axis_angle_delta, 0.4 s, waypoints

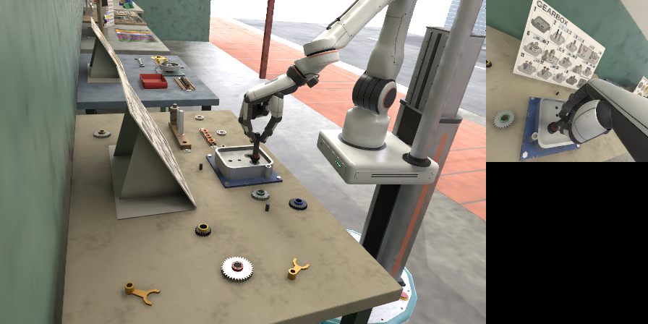R 482 146 122, 3 0 -100, 95 -30 3, 6, tips 22 52 176, 34 79 178, 8 80 178, -14 61 80, -31 59 72. Base. Camera 725 1117 534, -18 -87 -45, -98 16 9

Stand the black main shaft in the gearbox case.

position: 0.0 0.0 -0.8; rotation: 0.10 -0.22 -0.97 0.4; gripper: 0.0; thumb: 0.0 0.8 -0.2; index: -0.1 -0.4 -0.2; middle: 0.0 -0.5 -0.2; ring: 0.0 0.0 0.0; little: 0.1 0.0 0.0
